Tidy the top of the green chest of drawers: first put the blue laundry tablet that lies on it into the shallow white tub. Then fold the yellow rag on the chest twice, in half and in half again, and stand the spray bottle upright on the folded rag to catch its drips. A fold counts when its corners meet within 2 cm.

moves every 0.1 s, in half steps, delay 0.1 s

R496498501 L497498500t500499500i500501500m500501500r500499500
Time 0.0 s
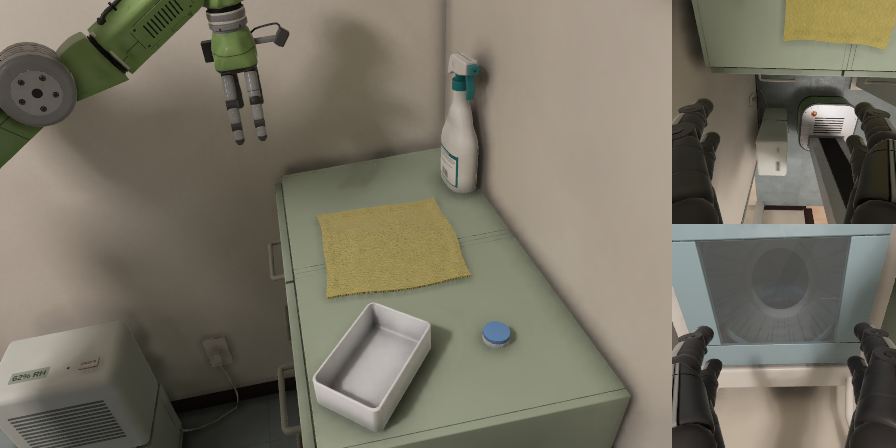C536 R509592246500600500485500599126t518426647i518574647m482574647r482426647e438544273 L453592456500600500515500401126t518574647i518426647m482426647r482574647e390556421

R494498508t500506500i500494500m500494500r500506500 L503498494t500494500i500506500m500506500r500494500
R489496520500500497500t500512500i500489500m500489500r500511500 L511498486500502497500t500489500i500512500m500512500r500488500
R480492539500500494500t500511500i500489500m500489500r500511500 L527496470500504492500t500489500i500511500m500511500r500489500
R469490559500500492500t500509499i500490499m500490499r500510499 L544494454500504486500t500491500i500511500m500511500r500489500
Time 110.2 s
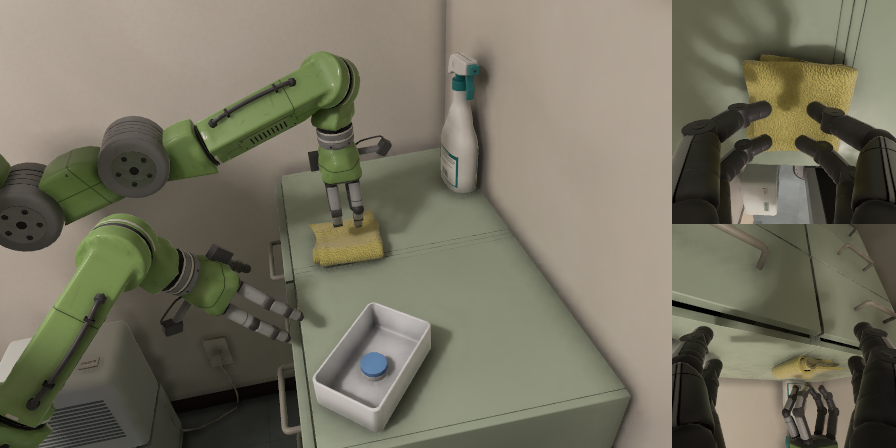C536 R455641394549577540437500578126t518426647i518574647m482574647r482426647e378626317 L490636439500600504513504401036t518530645i518478644m482478644r482523644e416585417

L502496465
L503498466501498501500i500497500r500503500
L503498466501498501500
L503498466503500500500
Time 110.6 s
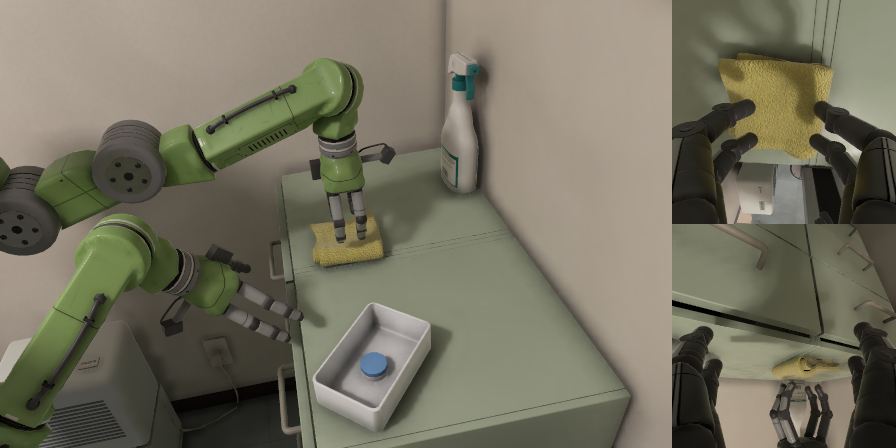C536 R455641394549577540437500578126t518426647i518574647m482574647r482426647e378626317 L491636432499600505514505401053t518534647i518465646m482465646r482535647e416585413

Re501498501 L502498467503500500500e503508483
L502500467
L500506475
L502514482
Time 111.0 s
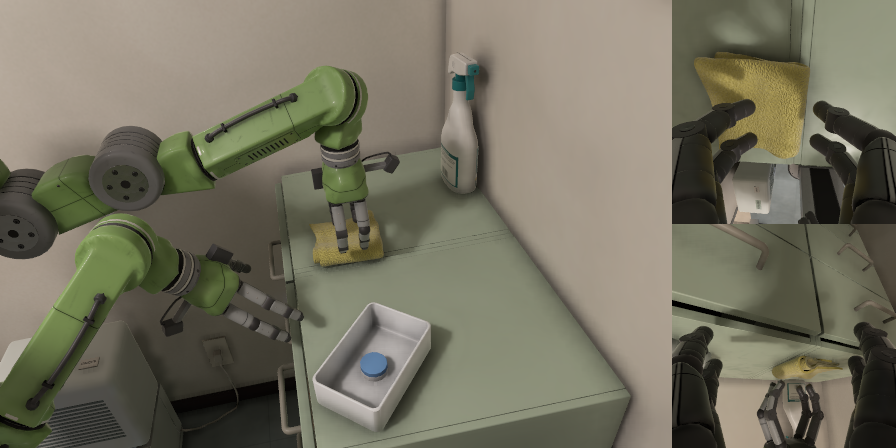C536 R455641394549577540437500578126t518426647i518574647m482574647r482426647e378625317 L491636426499600507513507401053t518534647i518465647m482465646r482535647e417586410

L500522489
L499526493
L497526497
L497524500
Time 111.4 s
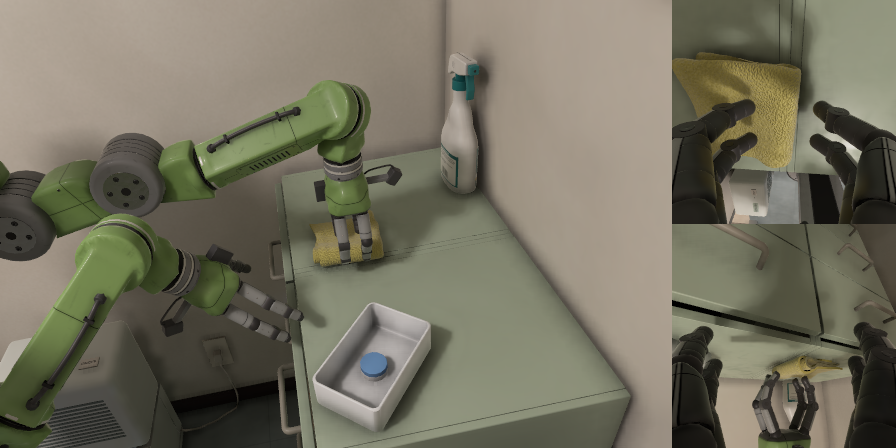C536 R455641394549577540437500578126t518426647i518574647m482574647r482426647e378625317 L492641424499600507514507401053t518534647i518465647m482465646r482535647e417588409

L497518500
L499510499
hold
L499500499
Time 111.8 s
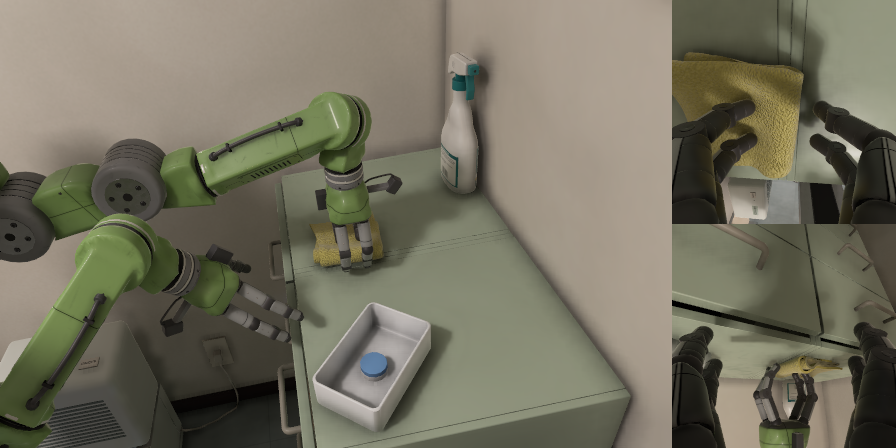C536 R455641394549577540437500578126t518426647i518574647m482574647r482426647e378625317 L492645424499600507514507401053t518534647i518465646m482465646r482535647e416590409

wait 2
L497500503t500495500i500505500m500505500r500495500
L497502506
L496500507497500500500t500495500i500505500m500505500r500495500
L496498507493500499500t500495500i500505500m500505500r500495500
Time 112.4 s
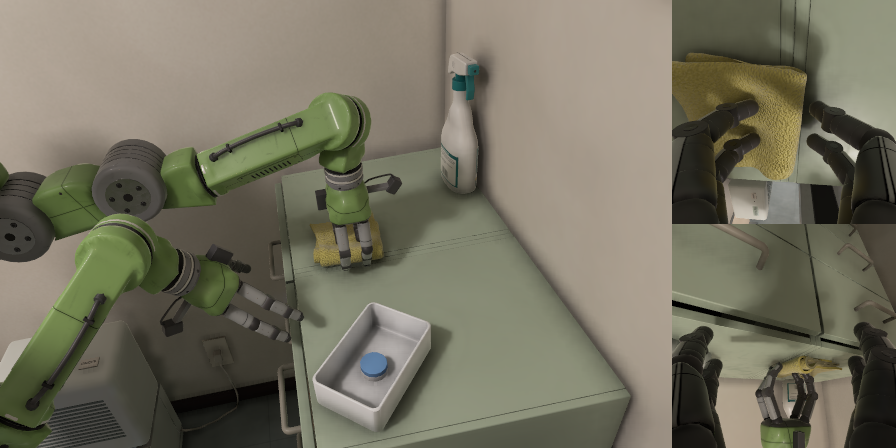C536 R455641394549577540437500578126t518426647i518574647m482574647r482426647e378625317 L492645425499600507513507401045t518530647i518469647m482469646r482531647e416591409

L496496507486500497500t500495500i500505500m500505500r500495500
L497496508479500496500t500494500i500505500m500505500r500495500
L496494510472500494500t500494500i500505500m500505500r500495500
L496494510467500496500t500494500i500505500m500505500r500495500
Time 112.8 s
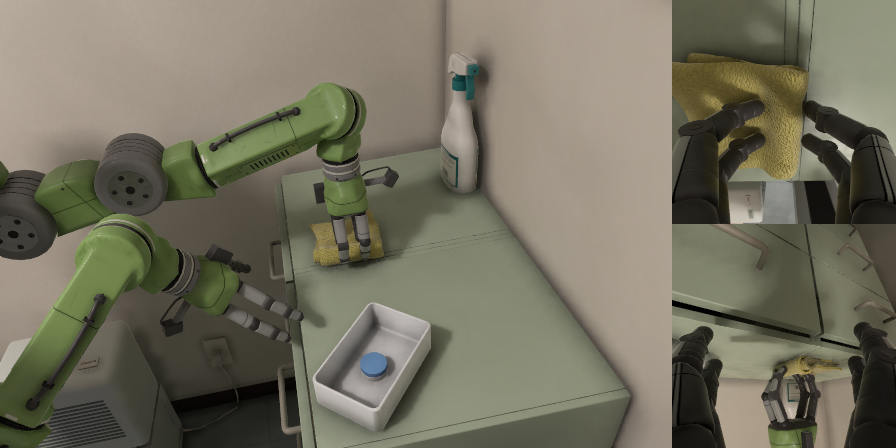C536 R455641394549577540437500578126t518426647i518574647m482574647r482426647e378625317 L491644426501600496513495401033t518523647i518475646m482474646r482526647e416590412

L497492511465500496500t500494500i500505500m500504500r500495500
L497492511466500494500t500494500i500505500m500504500r500495500
L494492511469500494500t500494500i500505500m500504500r500495500
L496494510475500494500t500494500i500504500m500504500r500495500
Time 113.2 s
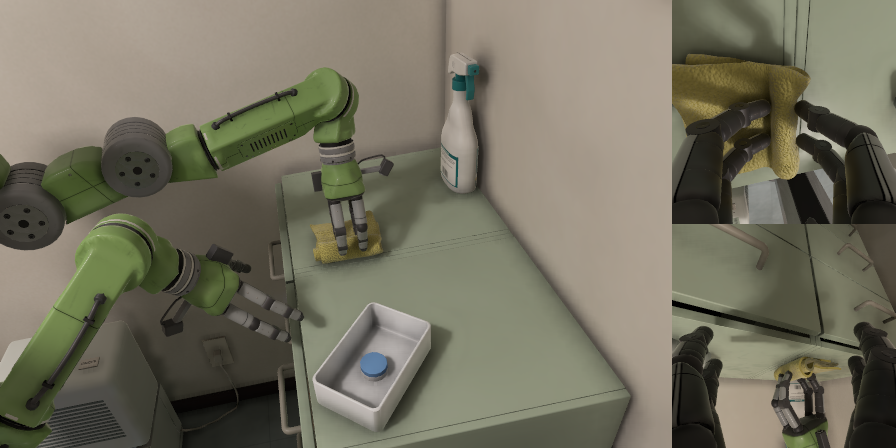C536 R455641394549577540437500578126t518426647i518574647m482574647r482426647e378625317 L491643428504596472513472405020t518516647i518480646m482479646r482520647e415587420

L496494507482500496500t500494500i500505500m500504500r500495500
L497494506487500499500t500494500i500505500m500504500r500495500
Lt500494499i500505500m500504500r500494499
Lt500493499i500505500m500504500r500494500e501528504
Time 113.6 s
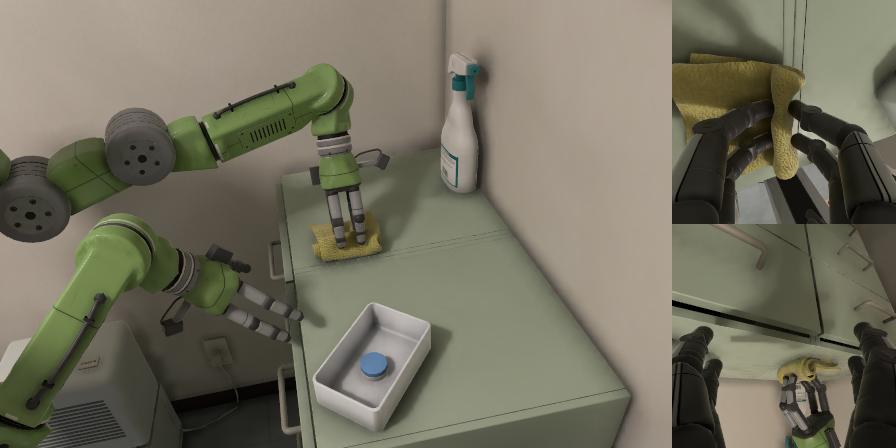C536 R455641394549577540437500578126t518426647i518574647m482574647r482426647e378625317 L491642430506592460512460409010t518510648i518484647m482484646r482514647e415585425

L497498497t500493499i500506500m500505500r500494500
Lt500498499i500504499m500505500r500494500
Li500503499m500506500r500492499
Lm500507499r500491498
Lm500508499r500491499
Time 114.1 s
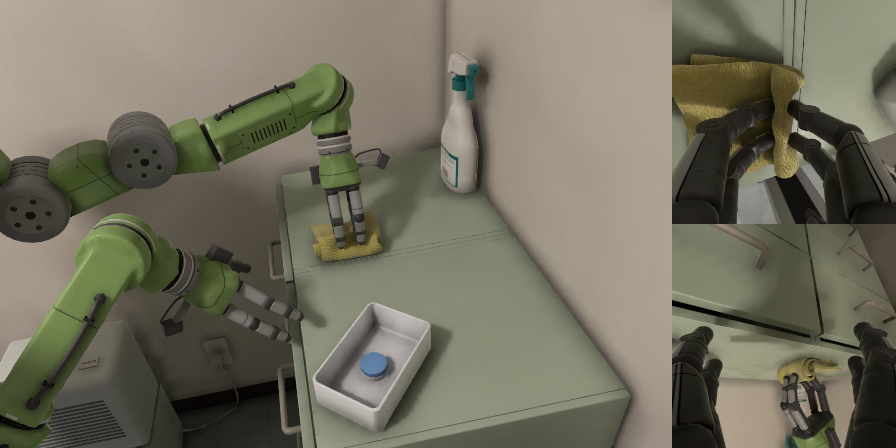C536 R455641394549577540437500578126t518426647i518574647m482574647r482426647e378625317 L491642430506592460512460409009t518510648i518484648m482485648r482510648e415587425

Lt500492496i500511496m500512495r500488495
Lt500480490i500527487m500528485r500472484
Lt500471483i500540476m500541473r500460471
Lt500468480i500542472m500544469r500457467
L499496499t500469480m500543470
L497492500503500500500r500458468
L497484503508500500500
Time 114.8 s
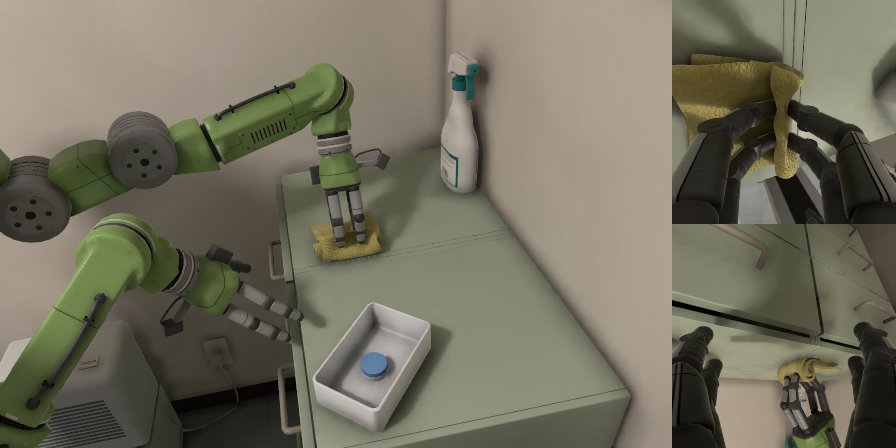C536 R455641394549577540437500578126t518426647i518574647m482574647r482426647e378625317 L491642430506592460512460409004t518507647i518487646m482487647r482507647e416587425

L496478504511500500500
L497476506513500501500
L496474507516500502500
L497474508517500503500
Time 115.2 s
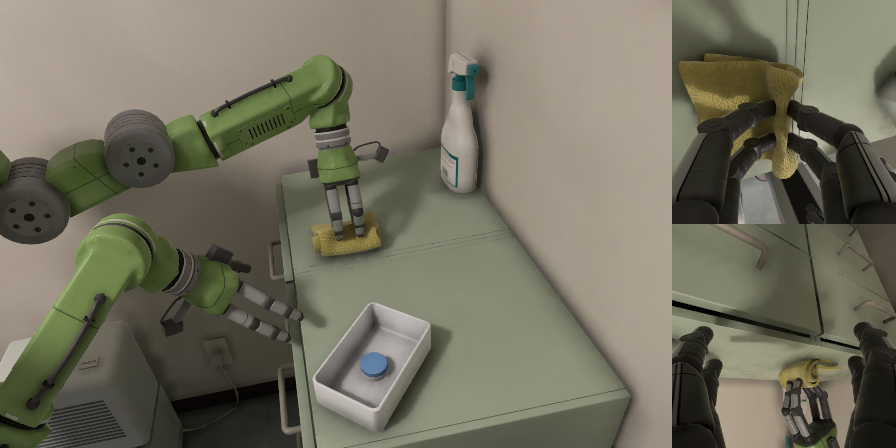C536 R455641394549577540437500578126t518426647i518574647m482574647r482426647e378625317 L491639431505594467513466407004t518507647i518487646m482487647r482507647e415585424

L497476508517500503500
L497476508514500503500
L496478507514500503500
L496484504511502503500
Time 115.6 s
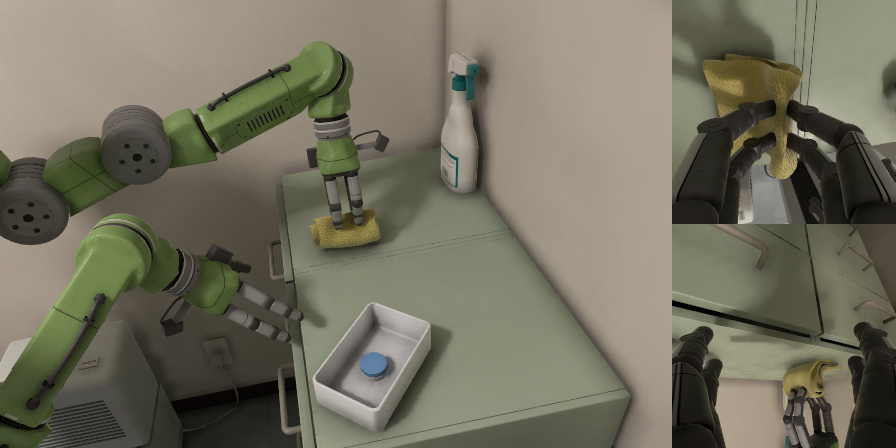C536 R455641394549577540437500578126t518426647i518574647m482574647r482426647e378625317 L490634434504597477513477404004t518507647i518487646m482487647r482507647e416583422

L497490500507502501500
L497494500
hold
hold
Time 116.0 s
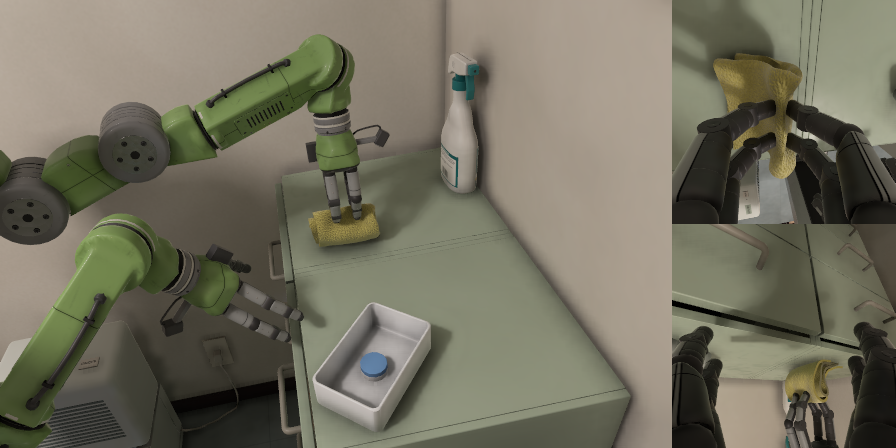C536 R455641394549577540437500578126t518426647i518574647m482574647r482426647e378625317 L490632435503598482513482402004t519507647i518487647m482487647r482507647e416581421

hold
L497494497506498500500
L499490496510498501500
L499484493520500503500
L499480490527500504500
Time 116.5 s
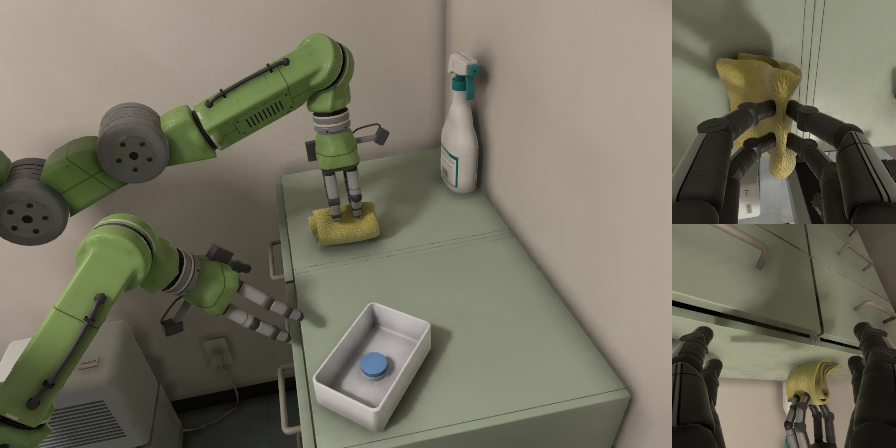C536 R455641394549577540437500578126t518426647i518574647m482574647r482426647e378625317 L490631435503599486514485402004t519507647i518487647m482487647r482507647e416581420

L500478486531500506500
L500480483533500504500r500459469
L500484480534500506500
L500490480531500506500
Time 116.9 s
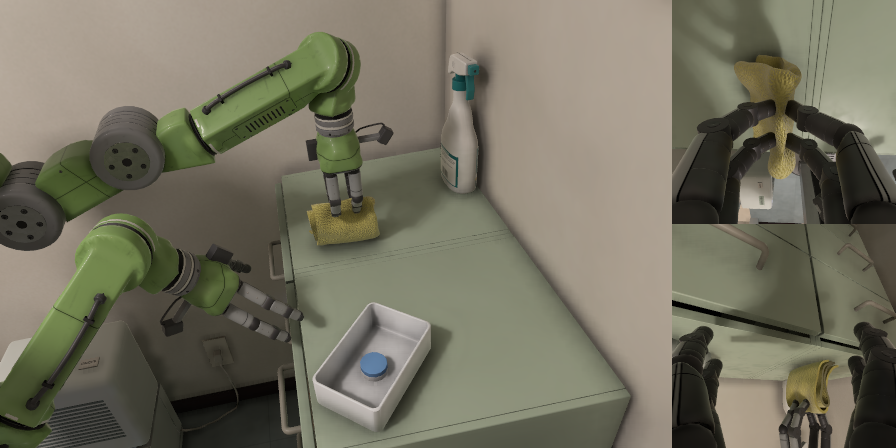C536 R455641394549577540438500578126t518426647i518574647m482574647r482426647e378625317 L490627433499600506514506401004t519506646i518487647m482487648r482506647e417581414

L500492483524500504500t500471481
L500496489517500503500
Le507526490
L497498497
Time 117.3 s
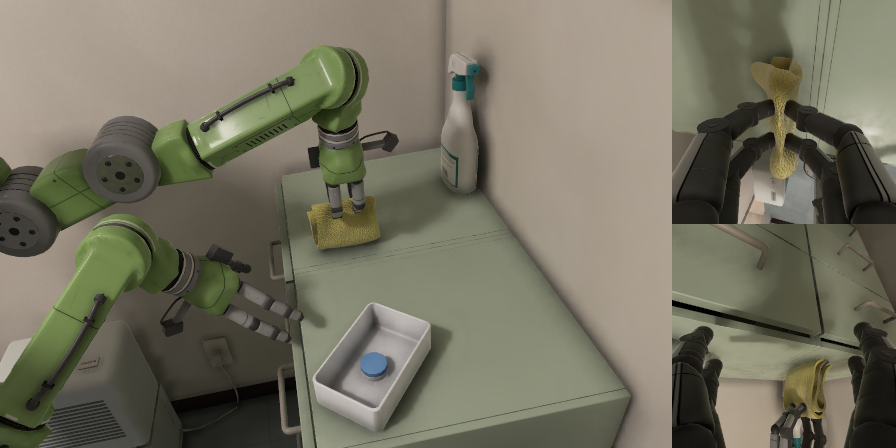C536 R455641394549577540438500578126t518426647i518574647m482574647r482426647e378625317 L491626431496597523513523404004t519506646i518486647m482486648r482506646e418581407

Le503520500
L497498497501500499500
hold
L499498499
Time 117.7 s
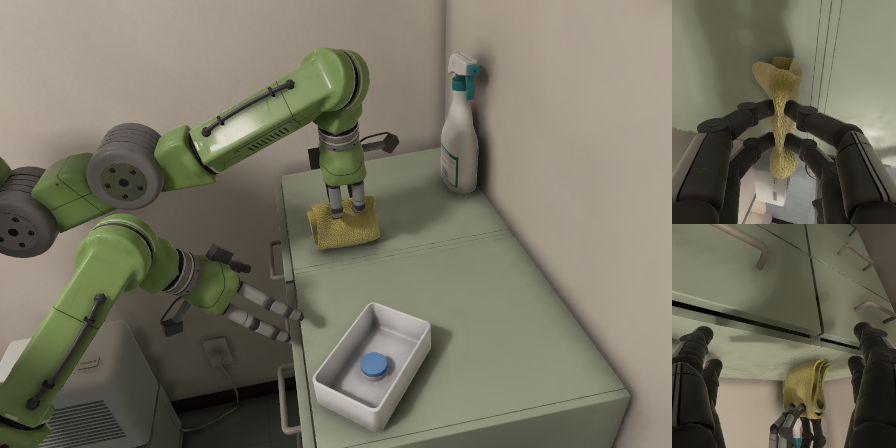C536 R455641394549577540437500578126t518426647i518574647m482574647r482426647e378625317 L491626431497597524513524404004t519506646i518486647m482486648r482506646e418584407

hold
hold
R499500496 L497500497501500501500
R497500491 L497502494504500501500
R496500482499498499500 L499508487507500501500
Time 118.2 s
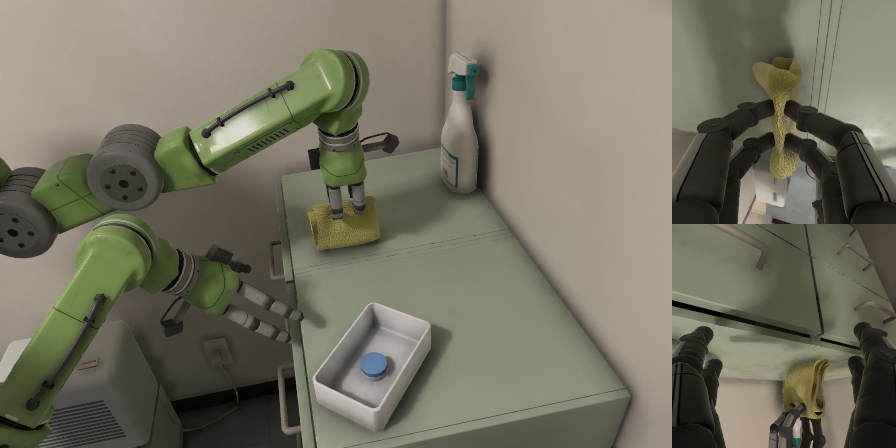C536 R455641394549577540437500578126t518426647i518574647m482574647r482426647e378625316 L491626431497597524513525404004t519506646i518486647m482486648r482506646e418584407

R493500473499496499500 L500512483510500501500
R490502465500496500500 L502514479511502503500
R489502460500496500500 L500516477513502501500
R490502459500496500500 L500518477513500501500
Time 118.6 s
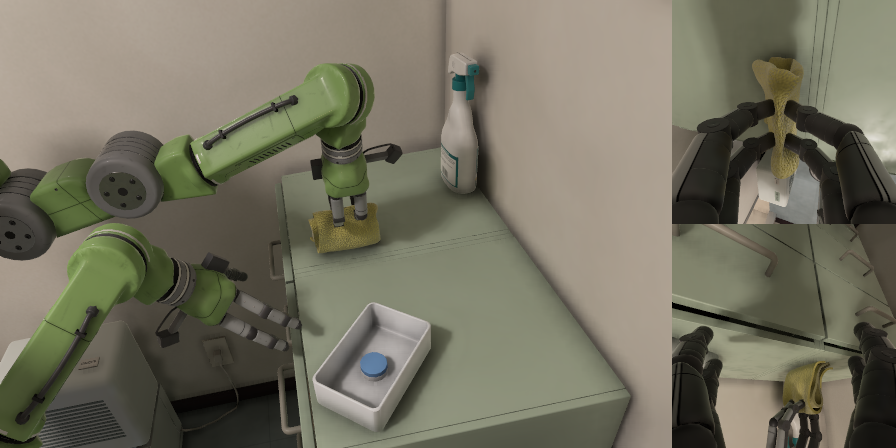C536 R454642389549577540436500577126t518426647i518574647m482574647r482426647e376626313 L491629428495595530512530406004t519506646i518486647m482486648r482506646e419586404

R490502465500496500500 L502520476510500501500
R493502473 L503518477507500501500i500543471r500460470
R494502483 L503520475507500501500
R497500491500498500500 L502520476507500501500
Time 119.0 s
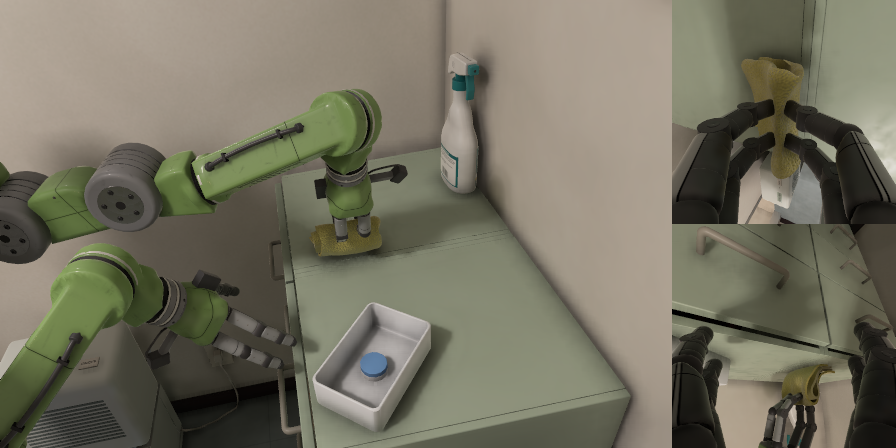C536 R453643382548577542434500575126t518426647i518574647m482574647r482426647e372627308 L492633424494593537512537408004t519506646i518486647m482486648r482506646e419588400

L502520476506500500500
L502518479
L500518480
L500518480
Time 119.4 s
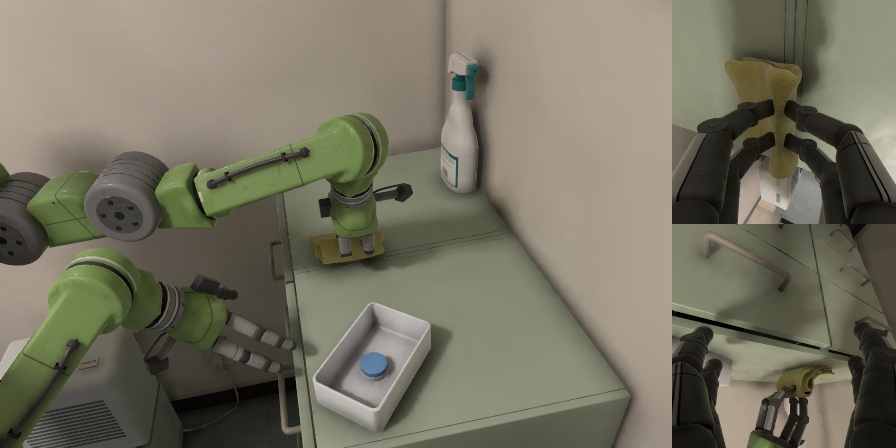C536 R453643381547577542433500574126t518426647i518574647m482574647r482426647e372627307 L493637419494591540512540409004t519506646i518486647m482486648r482506646e420590397

L499518482
R499498499 L500512486
L499508490
L499504493
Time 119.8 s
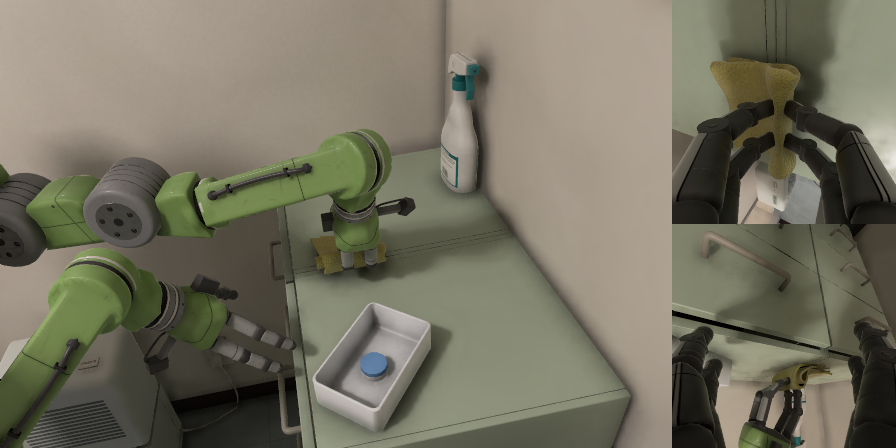C536 R453643381547577542433500574126t518426647i518574647m482574647r482426647e372627307 L493641416494591540512540409004t519506646i518486647m482486648r482506646e420591395

hold
hold
hold
Re501498501 Le504508499
hold
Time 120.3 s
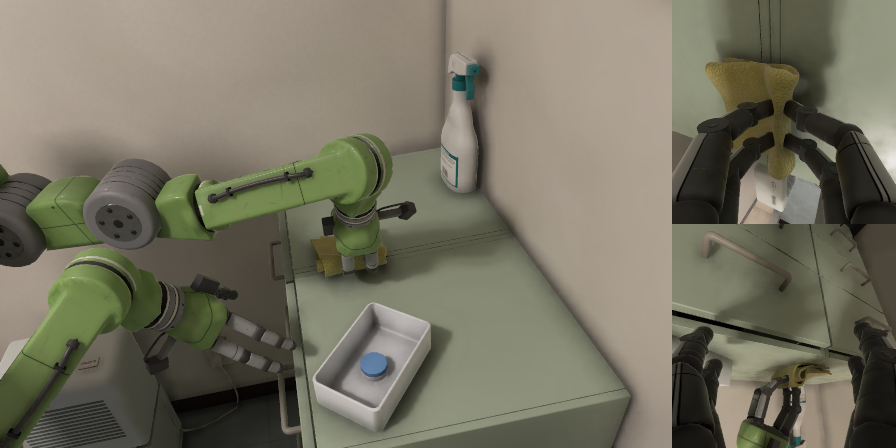C536 R453643381547577542433500574126t518426647i518574647m482574647r482426647e372627307 L493641415494591540512540409004t519506646i518486647m482486648r482506646e420591394

hold
Lt500473483i500541472m500543471r500462472
Lt500489492i500525485m500526484r500479486
L499498499497500500500t500514500i500497497m500497497r500510499
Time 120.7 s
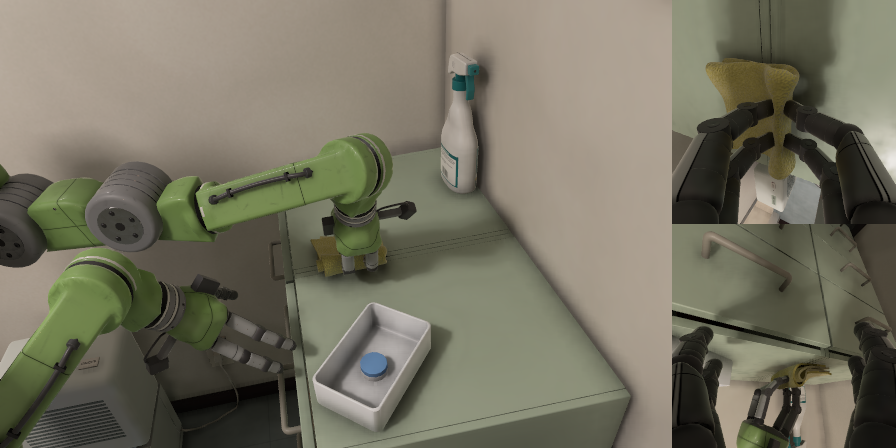C536 R453643381547578542433500574126t518426647i518574647m482574647r482426647e372627307 L493641415494591540512540409004t519506646i518486647m482486648r482506646e420593394

L499498499496500499500t500527501i500480499m500480498r500528500
L497498500493500499500t500529501i500476500m500477499r500531501
L497498500m500480500r500524500
L497496500493500499500t500506500i500493500m500493500r500509500
